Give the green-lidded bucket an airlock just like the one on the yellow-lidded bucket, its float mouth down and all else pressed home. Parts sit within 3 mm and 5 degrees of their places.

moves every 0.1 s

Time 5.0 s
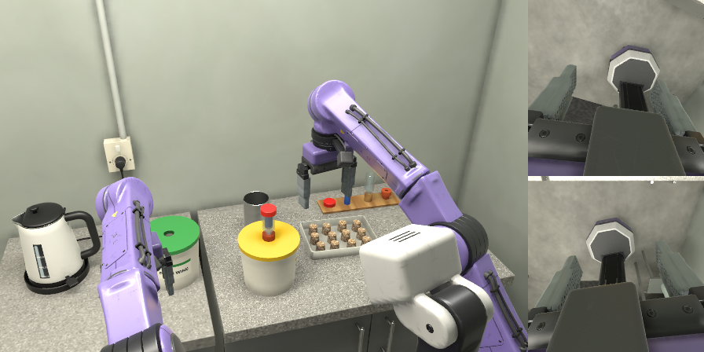C529 R532638471500600500591500541094e578624413 L440663424500600500591500541094e465615345

hold
R500497500e500498500 L500498500
R500491500e500492500 L500492500e500492500
R500483500e500483500 L500483500e500483500
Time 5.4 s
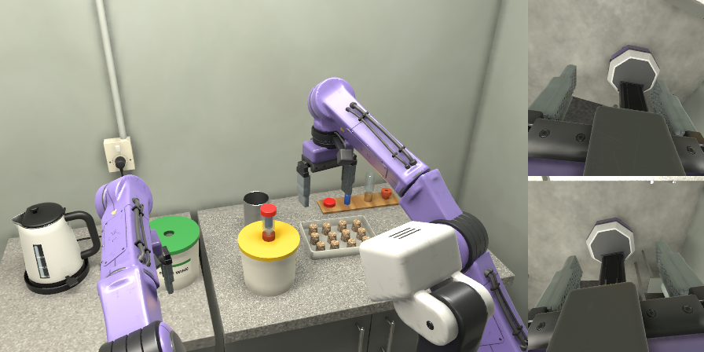C529 R532636471500600500591500541094e577623413 L440661424500600500591500541094e465614345

R500475500e498479501 L501475500e500477500
R500469500e495480504 L501469499e501475501
R500470500e495480504 L500470499e501475501
R500473500e497479502 L500472500e501475500
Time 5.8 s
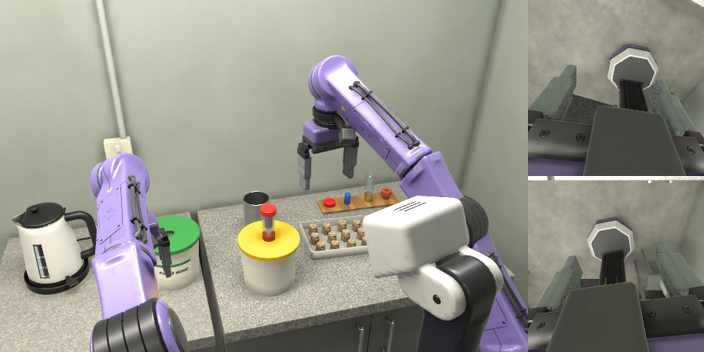C529 R532625471500600500591500541094e576615415 L440650424500600500591500541094e465605345

R500476500e499477500 L500476501e500476500
R500477500e500476500 L500477500e500477500
R500477500e500476500 L500477500e500477500
R500478500e502474499 L500478500e500476500
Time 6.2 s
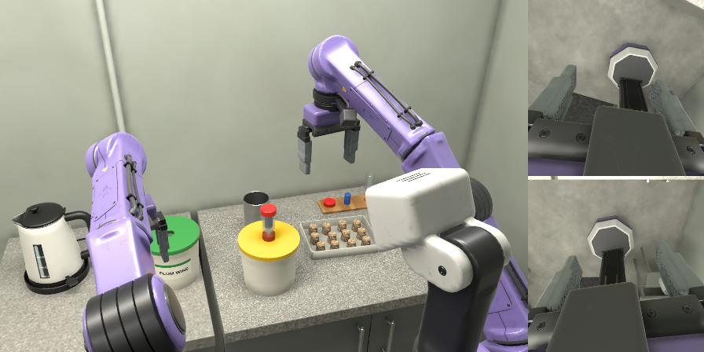C529 R532617471500600500591500541094e576607414 L440641424500600500591500541094e465596345

R500483500e506470495 L500483500e499477499
R500491500
hold
hold
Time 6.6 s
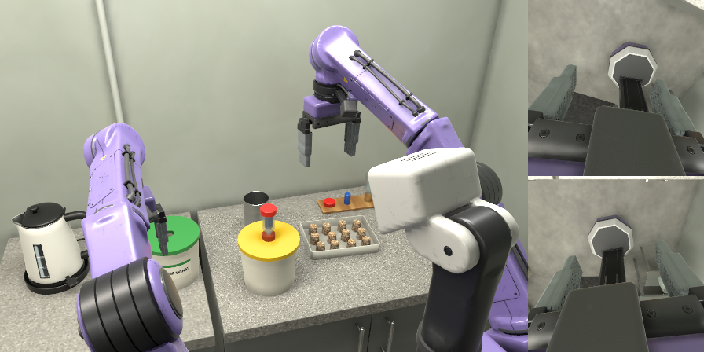C529 R532613471500600500591500541094e577599413 L440638424500600500591500541094e465590345

hold
R500499500
hold
L501499499 B500500496
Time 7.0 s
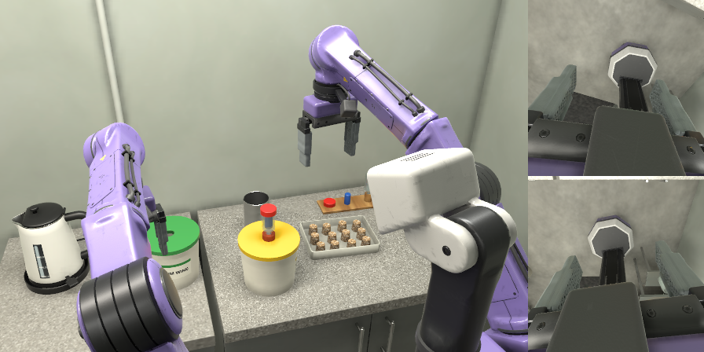C529 R532613471500600500591500541094e577599413 L440638424500600500591500541094e465590345

B500500484
B500500466
R503500501 L502500502 B500500450
L504499503 B500500439
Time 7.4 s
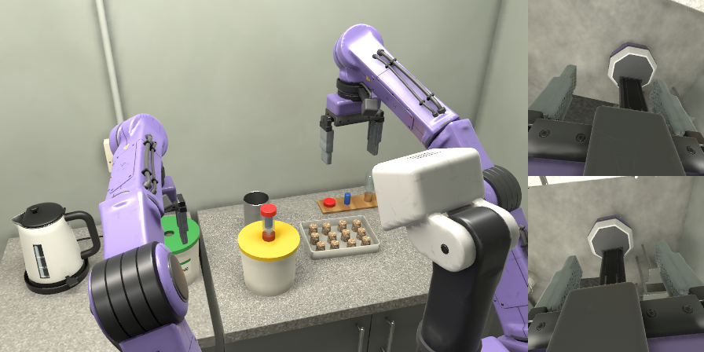C529 R546613472500600500595500531094e584599411 L450639436501600500595499531094e466590352

R505500501 B500500433
B500500432
B500500436
B500500446
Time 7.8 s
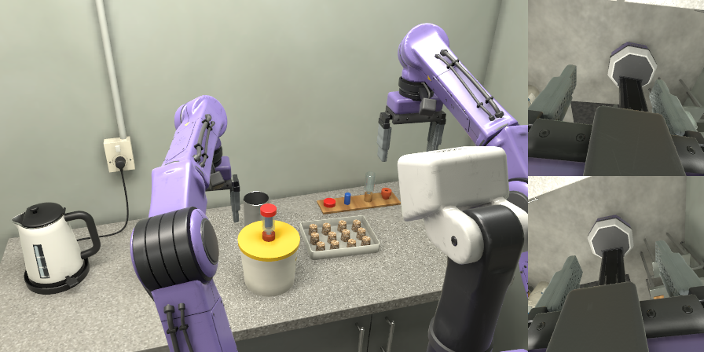C529 R575613471500600500599500512094e600599403 L473638454500600500599500512094e472590369

B500500460
B500500477
R498500500 L498500499 B502500492
R496500500 L497500499 B509500500
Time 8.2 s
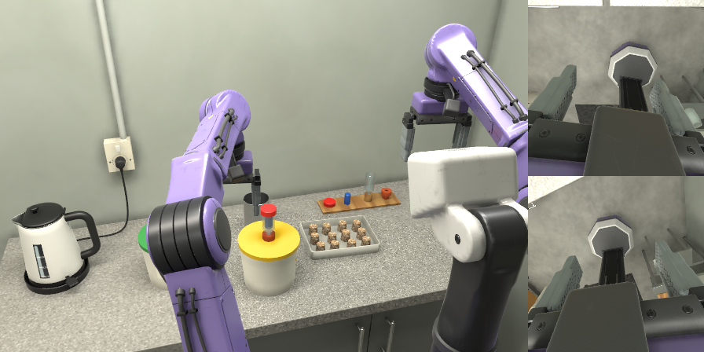C529 R583613470500600500600500506094e605599400 L481638459500600500600500506094e475590376

B520500502
B531500502
R501503507 L500503506 B541500501
B550500500
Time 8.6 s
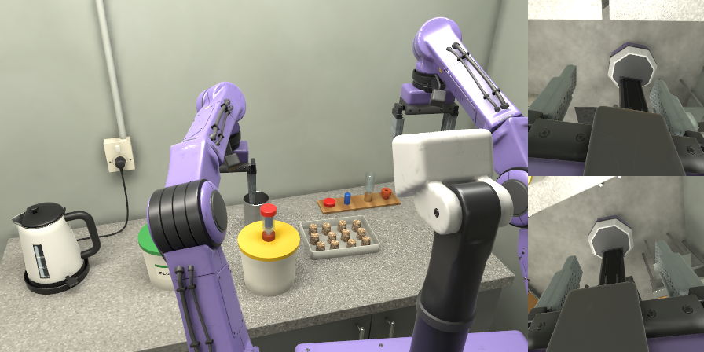C529 R581613484500600500600500507094e604599412 L479638473500600500600500507094e474590387

B558500500
B563500501
B566500501
B567500501
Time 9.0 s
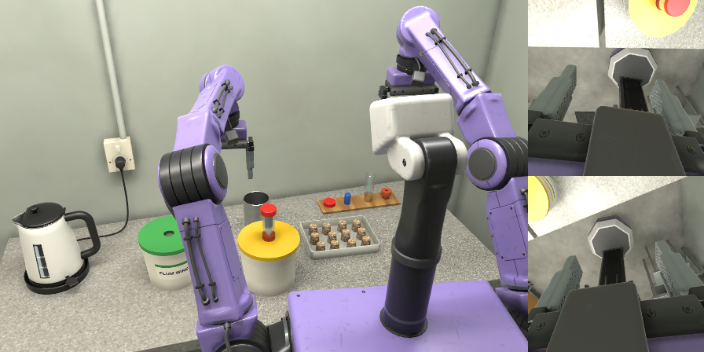C529 R579613511500600500600500507094e602599438 L477638500500600500600500507094e472590413

B567500501
B565500501
B561500500
B555500500
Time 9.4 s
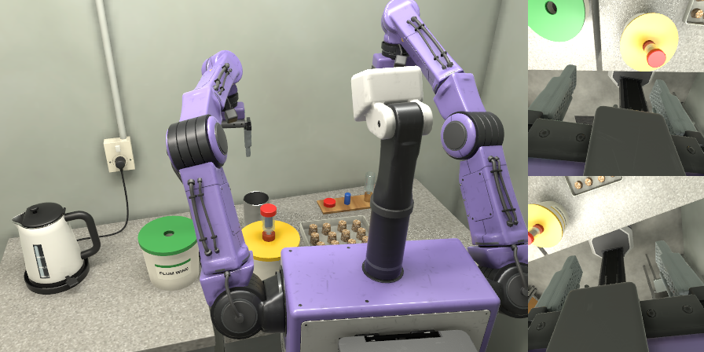C529 R577614536500600500600500507094e600599466 L475639524500600500600500507094e471590441

B546500500
B537500501
B527500500
B516500500
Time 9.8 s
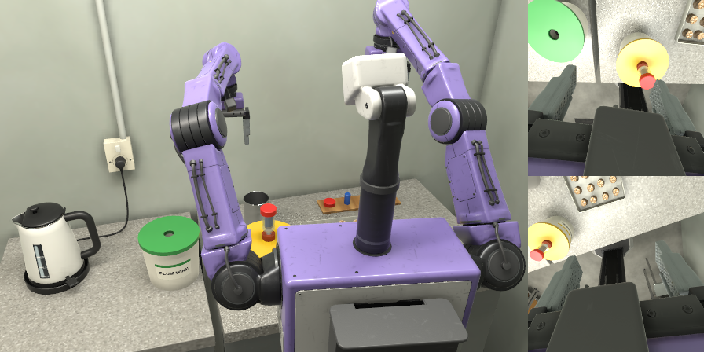C529 R576614554500600499600500507094e599599482 L474639542500600500600500507094e469590457

B505500502
B500500508
B499500517
B500500528
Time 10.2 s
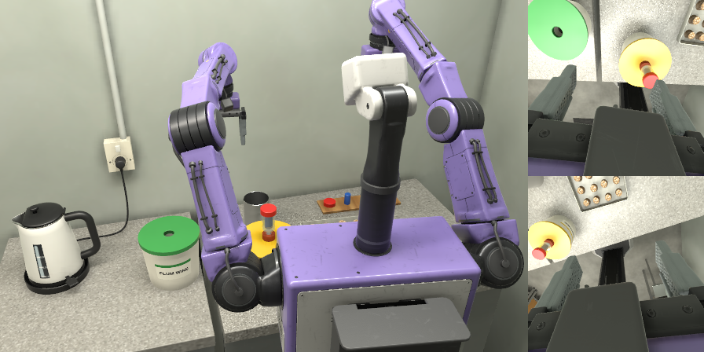C529 R573613553500600500600500509094e597599485 L471638539500600500600500509094e468590457

R497501502 L498501501 B500500539
B500500548
B500500556
L498499498 B500500564
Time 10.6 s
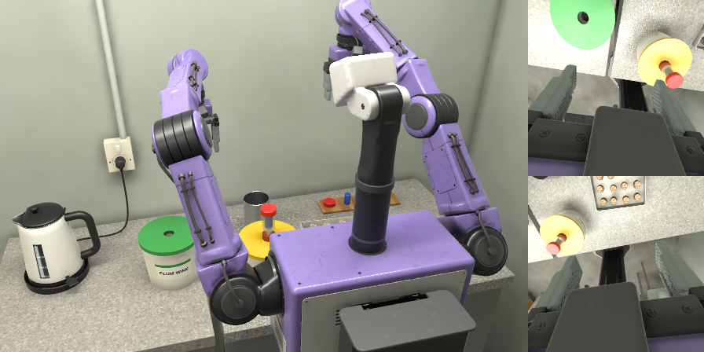C529 R554614557500600500597500523094e587599491 L455638529500600500597500523094e464590445

R499498497 L499499497 B500500570
B500500575
B500500578
B500500581
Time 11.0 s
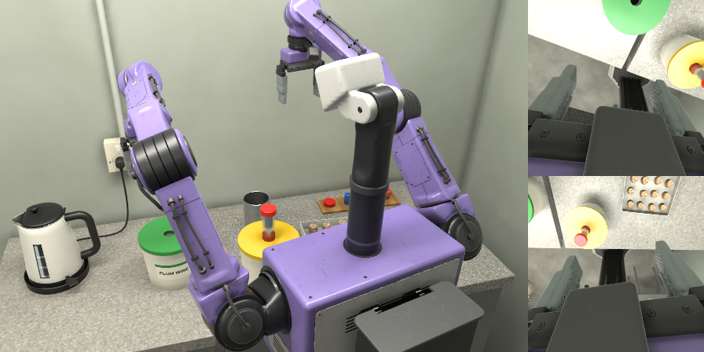C529 R523613554500600500590500543094e570600498 L432638505500600500590500543094e459590426

B500500582
B500500582
B500500579
B500500576
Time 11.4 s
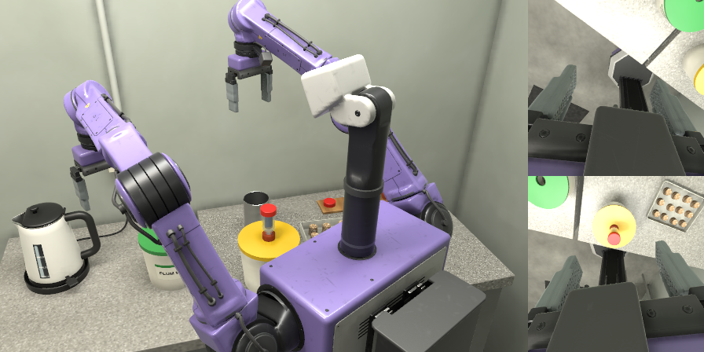C529 R491613544500600500577500563094e550600500 L414638475500600500577500564094e459590404

B500500571
B500500566
B500500558
B500500550
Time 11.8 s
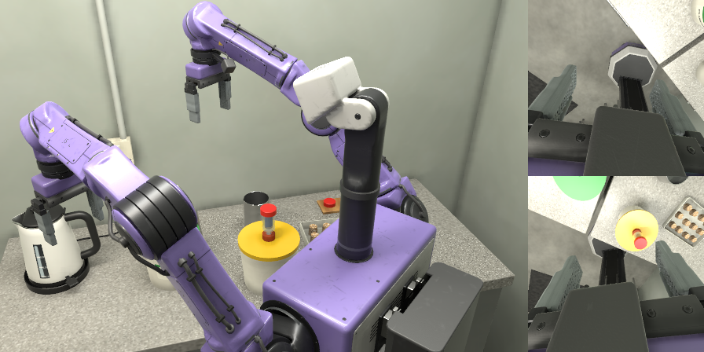C529 R465613528500600500562500579094e533600499 L405638444500600500562499579094e463590387

R501500501 B500500541
B500500531
R502500502 L501500502 B500500520
B500500510
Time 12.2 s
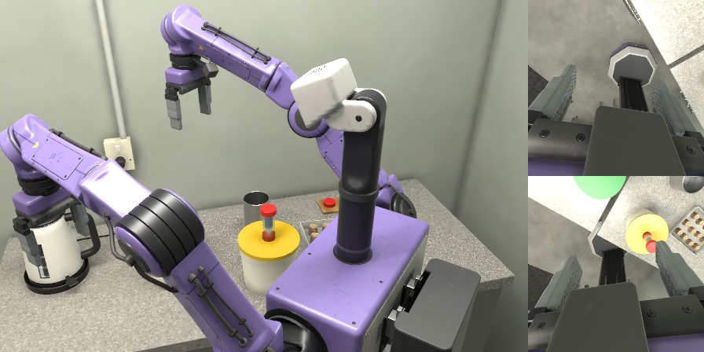C529 R456613521500600500555500583094e525600497 L403638432500600501555499583094e466590379

R502500502 L501500503
L501499502
hold
hold
hold
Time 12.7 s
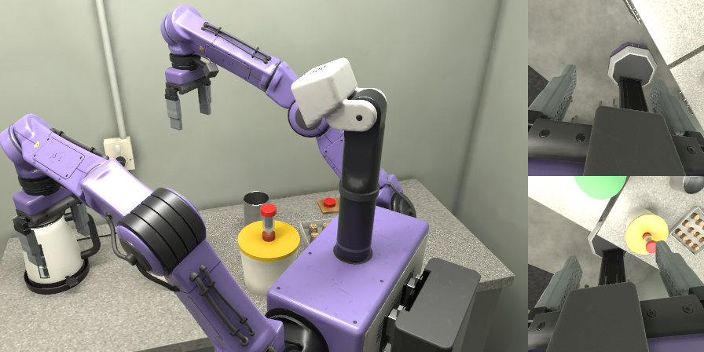C529 R456613521500600500555500583094e525599497 L403638433500600500555500584094e466590379

R501502502500501500500
R503504506500502500500
R506508512500504500500
R508512518500506500500
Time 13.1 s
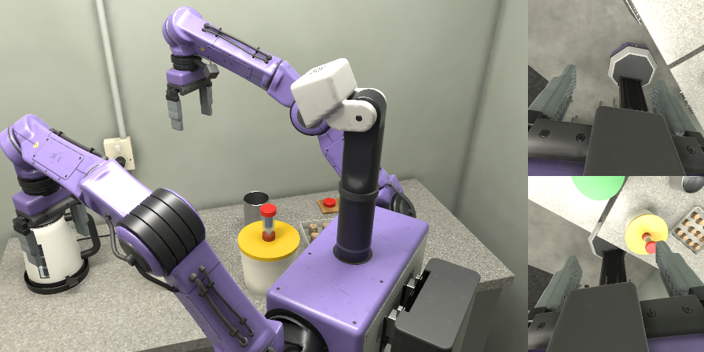C529 R457615523500600500557500582094e527598498 L403638433500600500555500584094e466590379

R511518525500508500500
R513521531500510500496
R517525537500512500500
R519526540500513500497
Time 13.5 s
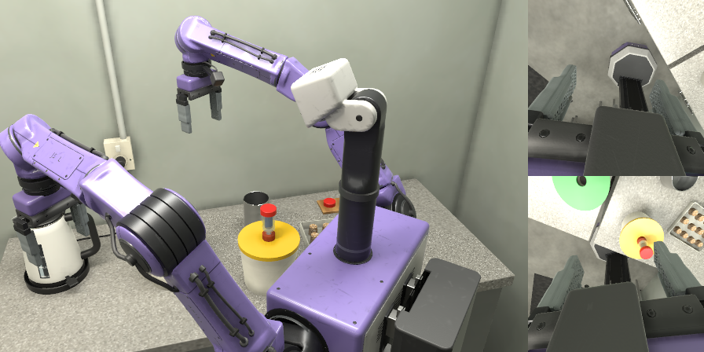C529 R461622534500600500567500574090e533596501 L403638433500600500555500584094e466590379

R521527540500514501500
R523526538500514500500
R526525537501514500500
R528525536501514500497
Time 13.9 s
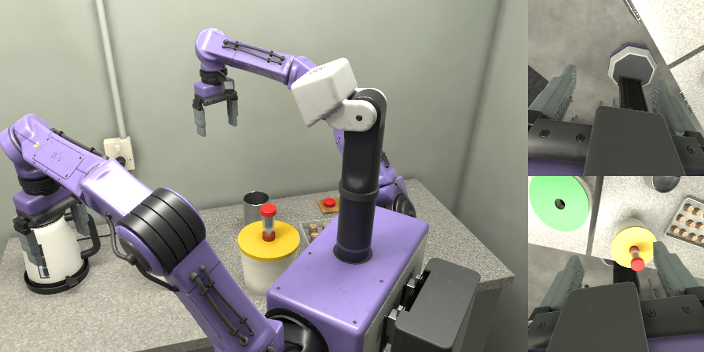C529 R470633549500600499579500561088e540594506 L403638433500600500555500584094e466590379

R530526533501515500507
R532526531500515500500
R535525529500515500500
R537524528500515500497
